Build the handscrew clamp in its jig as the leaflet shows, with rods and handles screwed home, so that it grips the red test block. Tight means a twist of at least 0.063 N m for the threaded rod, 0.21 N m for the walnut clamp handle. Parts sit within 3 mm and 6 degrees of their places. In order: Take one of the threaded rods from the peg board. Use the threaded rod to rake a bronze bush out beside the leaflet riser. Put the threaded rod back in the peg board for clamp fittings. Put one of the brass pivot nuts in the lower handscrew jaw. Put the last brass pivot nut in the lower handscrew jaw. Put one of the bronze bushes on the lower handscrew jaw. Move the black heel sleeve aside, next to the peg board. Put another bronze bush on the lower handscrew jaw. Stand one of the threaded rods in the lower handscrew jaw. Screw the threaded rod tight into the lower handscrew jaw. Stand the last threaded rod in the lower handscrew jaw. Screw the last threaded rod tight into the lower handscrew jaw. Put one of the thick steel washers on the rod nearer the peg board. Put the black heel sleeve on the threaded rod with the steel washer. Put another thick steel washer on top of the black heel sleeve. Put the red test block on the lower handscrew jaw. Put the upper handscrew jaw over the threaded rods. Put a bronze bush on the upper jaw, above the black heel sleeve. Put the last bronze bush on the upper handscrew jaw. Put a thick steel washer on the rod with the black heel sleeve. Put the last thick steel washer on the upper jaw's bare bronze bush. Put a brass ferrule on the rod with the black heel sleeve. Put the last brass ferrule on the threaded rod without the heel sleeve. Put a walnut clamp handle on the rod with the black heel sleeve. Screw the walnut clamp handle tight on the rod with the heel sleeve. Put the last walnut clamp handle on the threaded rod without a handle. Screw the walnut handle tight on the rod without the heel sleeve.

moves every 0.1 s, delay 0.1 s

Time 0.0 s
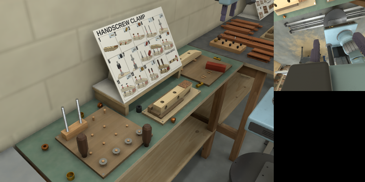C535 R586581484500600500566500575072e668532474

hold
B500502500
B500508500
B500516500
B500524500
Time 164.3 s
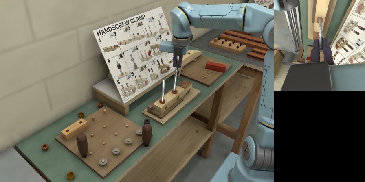C535 R546623468500600500406500533008e607566414

hold
hold
R500503500504500498500
R501506499507500497500
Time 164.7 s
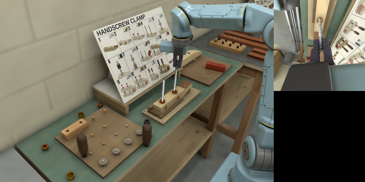C535 R546623468500600501406500533008e607566414

R500504499506500498500
R500501500
hold
hold
R500500500
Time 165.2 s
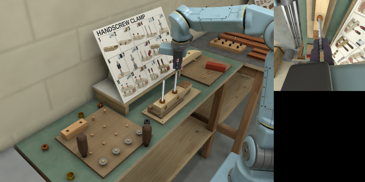C535 R546624468503600508406500533008e607565411

R500501500
R500503500
R500505500
R500505500
R500505500
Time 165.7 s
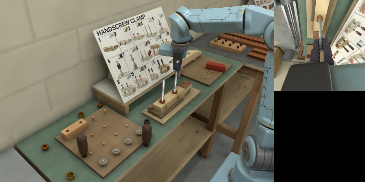C535 R546626468503600508406500533008e607565412

hold
hold
hold
hold
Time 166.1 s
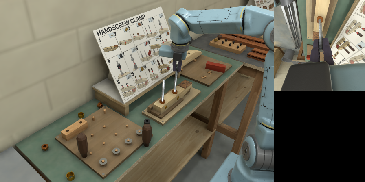C535 R546627468503600508406500533008e607565412

R500508500
R500515500
R500514499
R500510499
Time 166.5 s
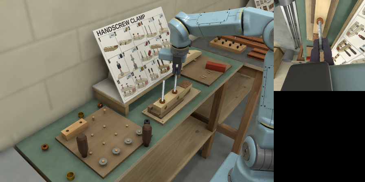C535 R546631468503600508406500533008e607565413

R500509500
R500508500
R499507498
hold
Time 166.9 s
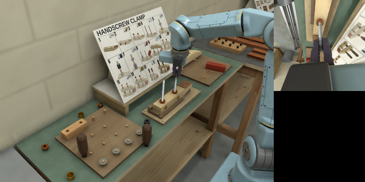C535 R546633468502600508406499533008e607565413

hold
R499504497499522500500
R499502496499544500500
R499501496499550500500
R498501496499550500500
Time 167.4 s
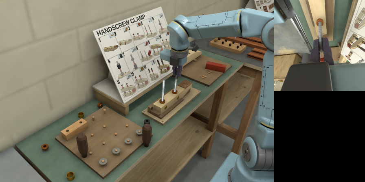C535 R546633468506600506435500576008e605566414

R498501496500550500500e498501508
R497501496500552500500
R497501496500552500500
R496501497499552500500
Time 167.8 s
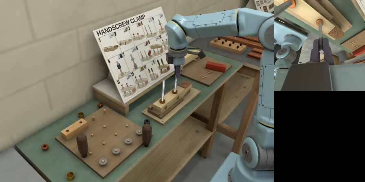C535 R546633467508600501497500600008e605566416

R496500497500552500500
R496500498500552500500
R496501498500554500500
R496501499499552500500
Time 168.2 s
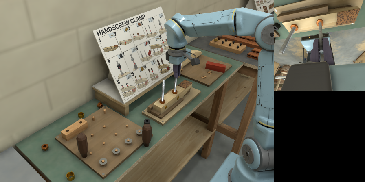C535 R545633467506600495569500572008e603566417

R496500499500552500500
R496500500500552500500
R496501501500553500500
R497501501500552500500
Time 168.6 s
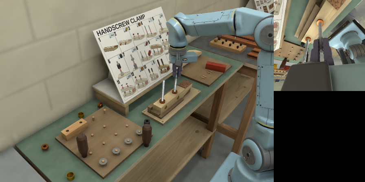C535 R544633467500600492600500501008e602566416

R498501501500550500500
R498501501500551500500
R499500501500550500500
R499500501500549500500
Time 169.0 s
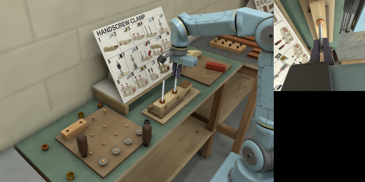C535 R543633468494600494573500432008e602566414

R500501501500549500500
R500500500500548500500
R501500500500548500500
R501500500500547500500
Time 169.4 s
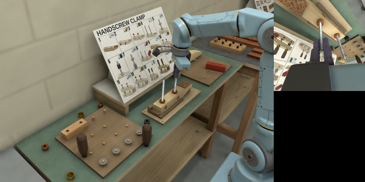C535 R544634469492600500500500400008e602565410

R501500500500546500500
R501500499499545500500
R501500499500532500500
R500500499500514500500
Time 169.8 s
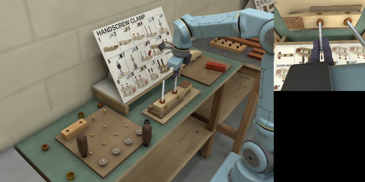C535 R545634469493600505445500416008e603565408

hold
hold
R499501499500500500514
R499501499500500500505
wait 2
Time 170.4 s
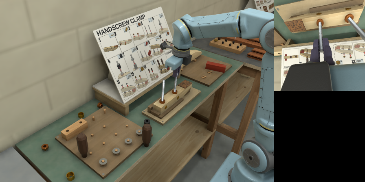C535 R545634469494600505440500420008e603565408

hold
hold
R500500499499500500507
R501500501
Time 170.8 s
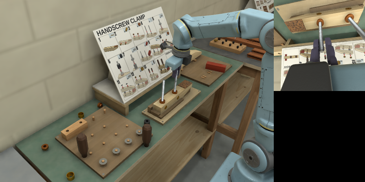C535 R545634469494600505440500420014e603565408

R501500502500494500500
R499500502500476500500
R497500501500460500500
R496500500500453499500e501502510
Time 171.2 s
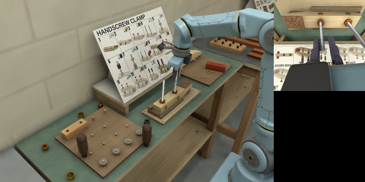C535 R545634470493600503461500408020e602565409

R496500499500453499500
R496500500500451499500
R496500497500452499500
R497500497500451499500
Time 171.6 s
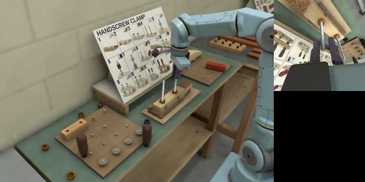C535 R543634470494600498533500406020e602566412

R498500497500450499500
R498500497500450500500
R499500496500450500500
R500500496501449500500
